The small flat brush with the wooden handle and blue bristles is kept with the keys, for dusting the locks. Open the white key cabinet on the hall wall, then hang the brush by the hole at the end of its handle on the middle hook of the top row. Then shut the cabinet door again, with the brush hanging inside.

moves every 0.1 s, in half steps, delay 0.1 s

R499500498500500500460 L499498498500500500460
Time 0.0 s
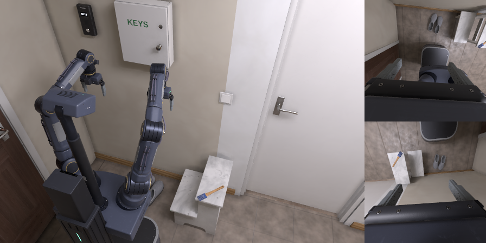C543 R474737538500600500405500531110e469709466 L378737570500600500595500469110e339709508

R510520493500490500460 L511498500505500498460
R527554486500474500460 L529498502515500495460
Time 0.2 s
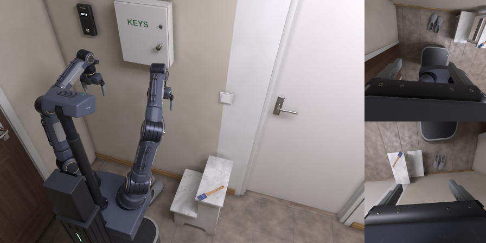C543 R474737538500600500405500531110e469709466 L378737570500600500595500469110e340709509

R538576481500464500500 L544496500523500492500
R539578480500462500460 L547496501525500491460
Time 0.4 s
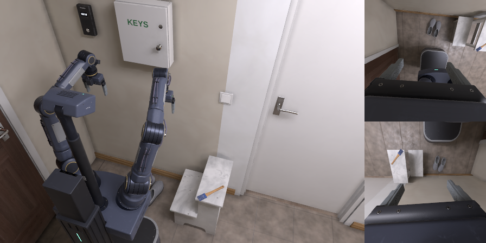C543 R477744537500600499402500519094e470709463 L382737570502600507595500469094e339708507

R539580480498462501460 L545496504525500491473
R538580481497462499472 L544496505525500491500
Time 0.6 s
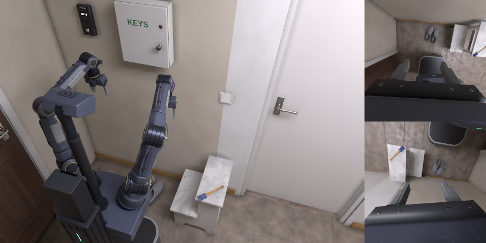C543 R482753535500600499400500505066e472709459 L387736571505599516595500469066e338708505

R539582480497462499500 L545494504525500491500
R539580480497462499500 L543494503525500491500
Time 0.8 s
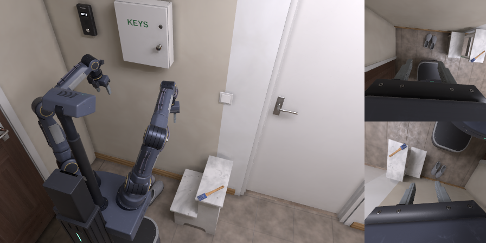C543 R486762533500600498400500490045e473709457 L392736571508597525595500469060e337708504

R539580480497462499500 L543494503523500492500
R538578481497462499500 L543494503523500492500
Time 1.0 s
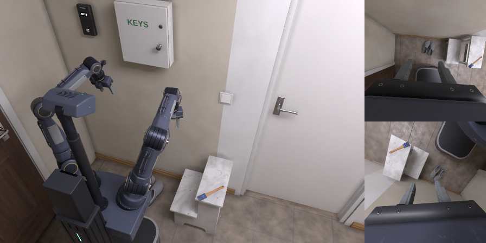C543 R489769531500600497402500480045e474709456 L395736572510594531595500469060e337707503

R538578481497462497500 L543494503523500492500
R539578480497462497500 L545494502525502491500
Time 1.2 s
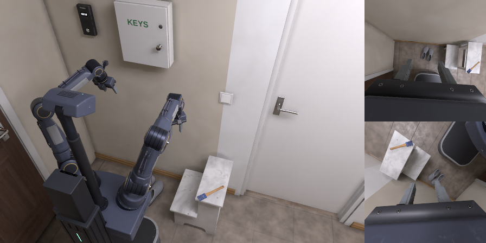C543 R494780529501600496407500463045e474709456 L401735573513590541595500469060e336707502

R539580480497462497500 L545494502525502491500
R540576482496462495500 L543494503525500491500
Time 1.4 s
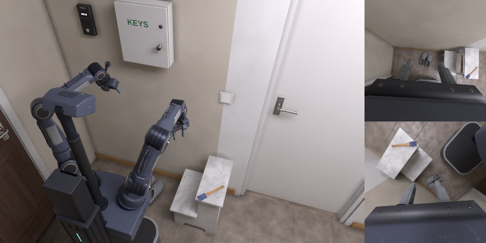C543 R499788527503600494413500450045e475710457 L406735573516586549595500469060e336707501

R540580482493462494500 L543494503525500491500
R540578482495462494500 L543492503523500492500
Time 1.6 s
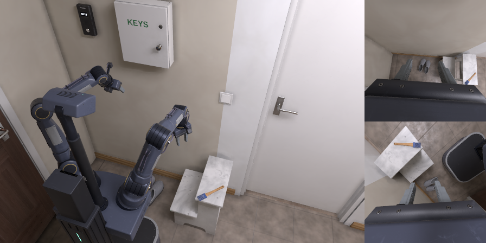C543 R503797525506600493422500438045e476710460 L411734574519580556595500469060e336707500

R538576481496462495500 L542492501523500492500
R538576481495464494500 L542492501523500492500
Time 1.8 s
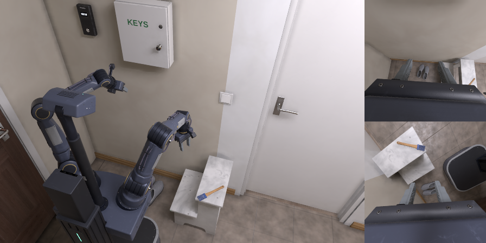C543 R508806524509599492431500427045e478711463 L416733574521575563595500469060e337707500

R540576482496464491500 L540494502523500492500
R540580482496462491500 L543492503525500491500
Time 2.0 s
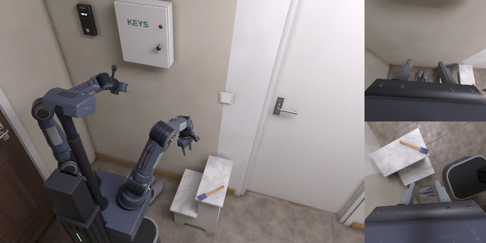C543 R511812522511599491439499421045e479713466 L420733574522570567595500469060e338707500

R538576483496464491500 L542492501525500491500
R541576484496464491500 L542492501525500491500
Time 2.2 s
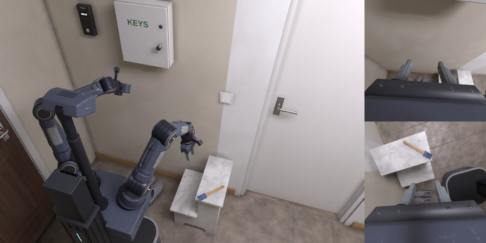C543 R517823520516598491454500411045e482714469 L426732575525562575595500469060e340706500

R541576484498462490500 L542492501525500491500
R541576484500462489500 L544492500524500494500
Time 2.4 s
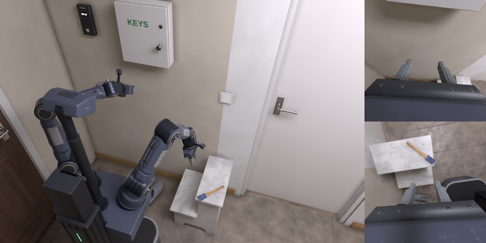C543 R521832518520598492466499406045e484717474 L430731575526554580595500469060e341706500

R538574483499464487500 L542490501524500494500
R539574485499464487500 L542492501525500491500
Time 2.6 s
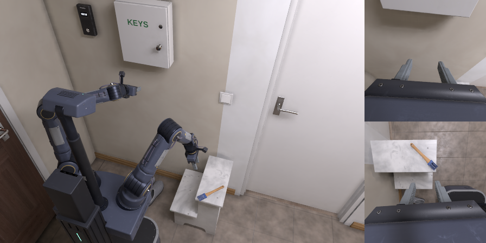C543 R526840517525597495480500402045e487720477 L435730576527546584595500469060e344706500

R538572487499464487500 L539490500525500491500
R540574487501464487500 L541490499525500491500
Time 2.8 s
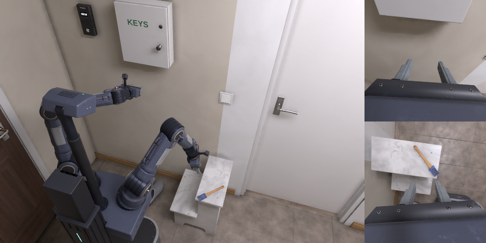C543 R530849515530596498493500400045e490724482 L440730576528538588595500469060e348706500

R536570488502466486500 L541492499523502492500
R530564489501470488500 L533492501519500494500
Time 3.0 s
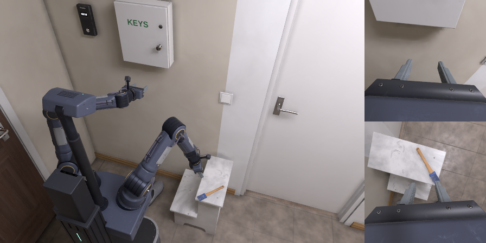C543 R533855514533594501504500400045e492728489 L444729576529531591595500469060e351706500

R525554491502474490500e427586646 L528492499517500494500
R531556491503470488500e428620644 L532492499521500493500
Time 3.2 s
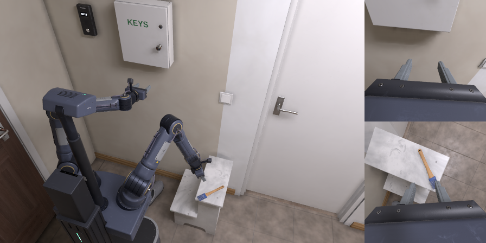C543 R537864513536593506517500402045e488735502 L449728576530522593595500469060e355706500

R542562492506466484500e452644618 L539490498523500492500
R542566492506464484500 L540490497523500492500
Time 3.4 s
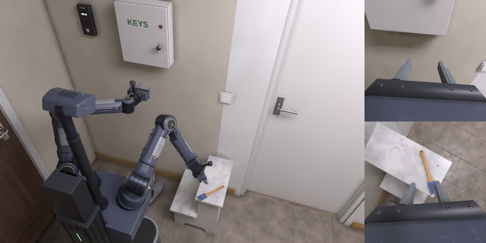C543 R541871512540591512529500404045e480747517 L453728576531514594595500469060e359706500

R537568490506466484500 L540490495523500492500
R522542495506478489500 L525494498515502495500
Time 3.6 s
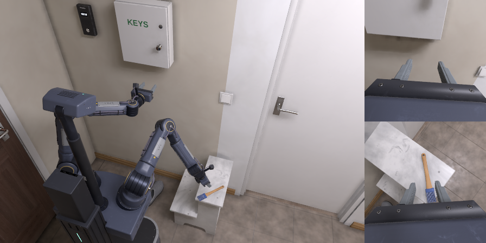C543 R545878511542589519542500409045e478763526 L457727576531505595595500469060e364707500

R507516497
L495496498502500499500
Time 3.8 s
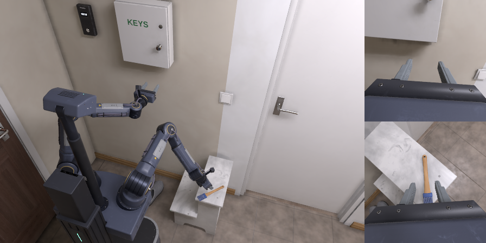C543 R547882510543587523547500412045e479773528 L460726576531501595595500469060e368708500

L495498498
hold
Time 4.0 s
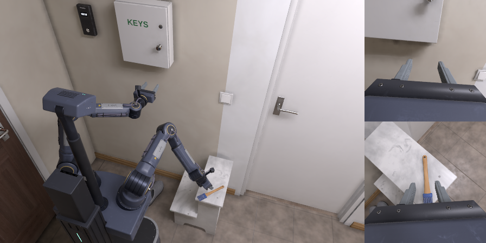C543 R548882510544587524548500412045e479774529 L460726576531500595595500469060e368708500

hold
R497496499
L495498498
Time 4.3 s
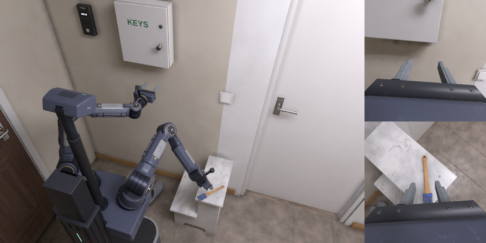C543 R548882510544587524547500412045e479774528 L460726576531500595595500469060e368708500

hold
hold
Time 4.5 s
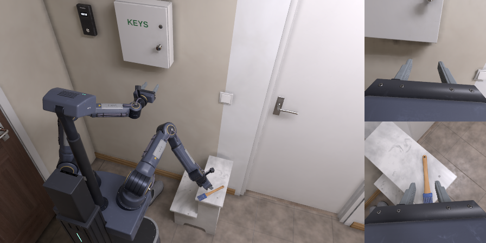C543 R547882510544587524547500412045e479773528 L459726576531500595595500469060e368708500

hold
R514534507
R530568513
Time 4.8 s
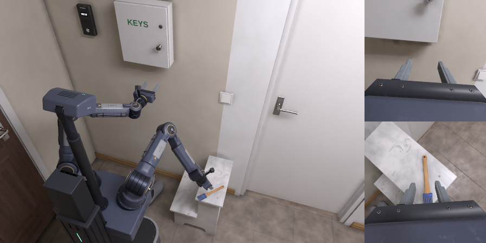C543 R547882510544587524547500412045e479773528 L459726576531500595595500469060e367708500

R532580512
R526570508
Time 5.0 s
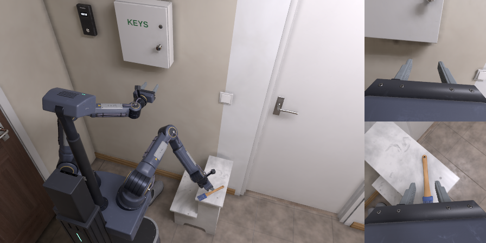C543 R551890512544587524547500412045e482780528 L459726576531500595595500469060e367708500

R516560506
R508546503
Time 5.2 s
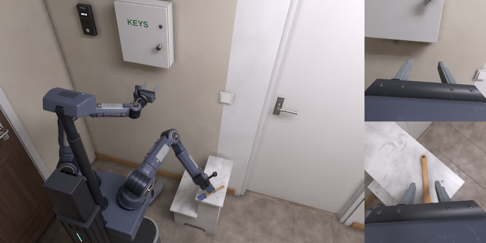C543 R554897513544587524547500412045e485787527 L459726576531500595595500469060e367708500

R503534503
R503524501
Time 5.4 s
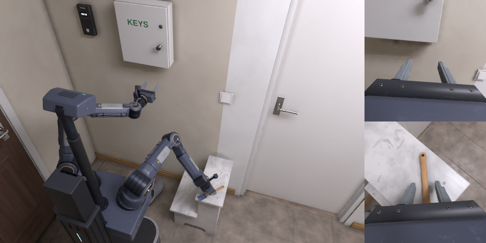C543 R555903513544587524547500412045e486792527 L459726576531500595595500469060e367708500

R500514500
hold
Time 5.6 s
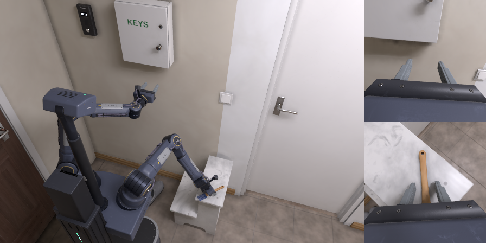C543 R555906514544587524547500412045e486795526 L459726576531500595595500469060e367708500

hold
hold
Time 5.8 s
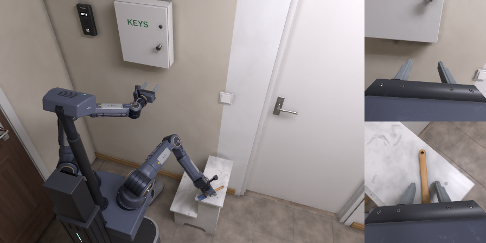C543 R555907514544587524547500412045e486796526 L459726576531500595595500469060e367708500

R499500498500500500460
R499500498500500500460
R499500498500500500460
hold
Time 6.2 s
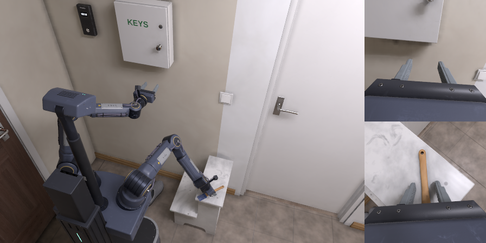C543 R555907514544587524547500412045e486796526 L459726576531500595595500469060e367708500

R498500501500500500464
hold
